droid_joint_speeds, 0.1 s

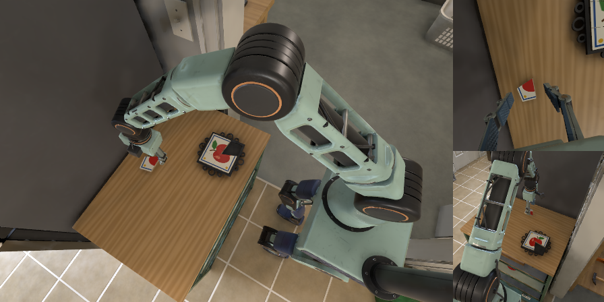R joints -8 46 5 86 -6 37 -81, 641 125 70, 20 4 -98, -97 -11 -20, 78. Torso joints 402. Base. Camera 248 239 775, 22 -33 -92, -88 -48 -3

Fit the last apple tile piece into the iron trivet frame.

[-0.18, 0.91, 0.00, -1.65, -0.03, 1.49, -0.04, 0.44, 0.000, 0.000, 0.000, 0.00]
